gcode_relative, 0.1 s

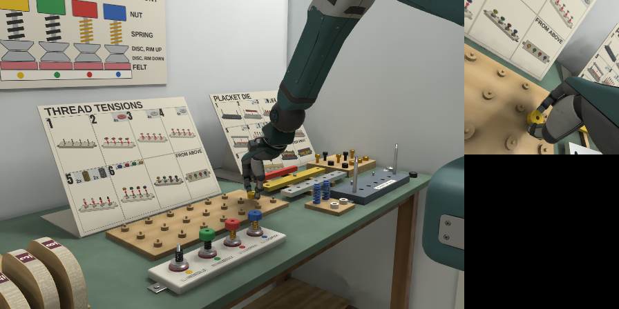R 689 -145 39, 2 0 -100, 97 -25 2, 11, tips 15 27 124, 16 64 125, 7 44 65. Camera -18 574 341, 72 -66 -20, -68 -74 0

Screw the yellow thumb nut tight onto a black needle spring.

G91 G1 X-5.1 Y11.6 Z6.3 A0.0 B-0.1 C1.0 S0.0
